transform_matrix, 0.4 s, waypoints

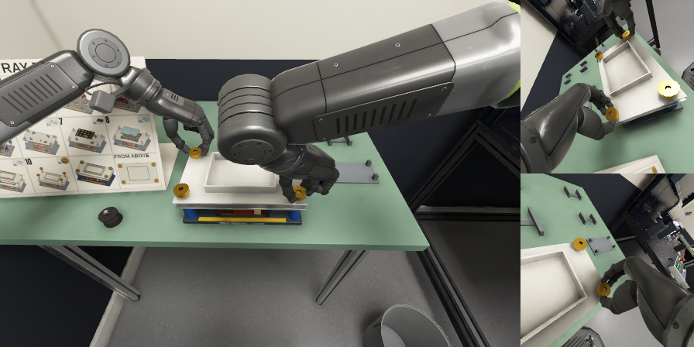R 441 -67 102, 0 -1 -100, 53 -85 1, 22, tips 10 29 124, 24 65 125, 6 65 126, -10 43 56, -22 41 51. L 563 162 102, 1 1 -100, -15 99 0, 19, tips 12 -31 123, 24 -69 126, 5 -62 125, -10 -43 56, -22 -42 51. Base. Head 1 35. Camera 181 3 421, 69 1 -72, 1 -100 0
right matrix: 0.849 0.529 -0.004 0.441 0.529 -0.849 -0.009 -0.067 -0.008 0.005 -1.000 0.102; gripper: 0.022; thumb: 0.010 0.029 0.124; index: 0.024 0.065 0.125; middle: 0.006 0.065 0.126; ring: -0.010 0.043 0.056; little: -0.022 0.041 0.051
left matrix: -0.988 -0.152 0.011 0.563 -0.152 0.988 0.006 0.162 -0.012 0.004 -1.000 0.102; gripper: 0.019; thumb: 0.012 -0.031 0.123; index: 0.024 -0.069 0.126; middle: 0.005 -0.062 0.125; ring: -0.010 -0.043 0.056; little: -0.022 -0.042 0.051
base: 0.000 0.000 0.000
head: 0.013 0.609

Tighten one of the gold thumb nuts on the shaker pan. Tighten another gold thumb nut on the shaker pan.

right matrix: 0.780 0.626 -0.002 0.441 0.626 -0.780 -0.003 -0.066 -0.003 0.001 -1.000 0.102; gripper: 0.028; thumb: 0.013 0.025 0.124; index: 0.024 0.068 0.125; middle: 0.005 0.068 0.125; ring: -0.010 0.042 0.056; little: -0.021 0.040 0.052
left matrix: -0.968 -0.250 -0.004 0.558 -0.250 0.968 0.000 0.160 0.003 0.001 -1.000 0.103; gripper: 0.027; thumb: 0.014 -0.027 0.124; index: 0.024 -0.071 0.126; middle: 0.006 -0.068 0.125; little: -0.021 -0.041 0.051
